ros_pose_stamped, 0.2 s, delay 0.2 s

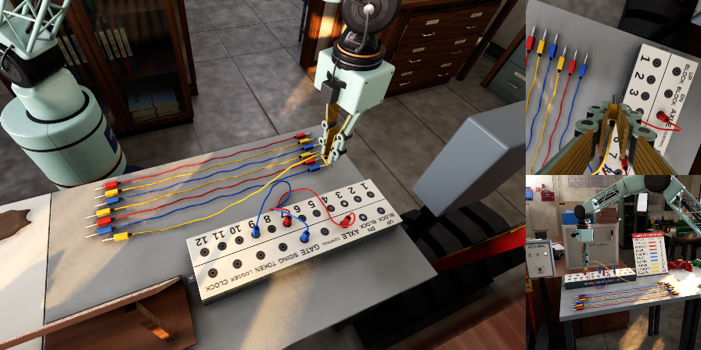R 718 -631 197, 3 -5 -100, 17 -98 5, 13. Base. Camera 361 -997 700, 27 56 -79, 93 -38 5
pose: {position: {x: 0.7177, y: -0.6306, z: 0.1971}, orientation: {x: 0.996, y: 0.086, z: 0.012, w: 0.024}}
gripper: {position: 0.0127}
base: {forward: 0.0000, left: 0.0000, turn_left: 0.000}

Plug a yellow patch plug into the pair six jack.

pose: {position: {x: 0.7163, y: -0.6568, z: 0.2103}, orientation: {x: 0.982, y: 0.108, z: -0.150, w: 0.032}}
gripper: {position: 0.0000}
base: {forward: -0.0001, left: 0.0000, turn_left: 0.000}
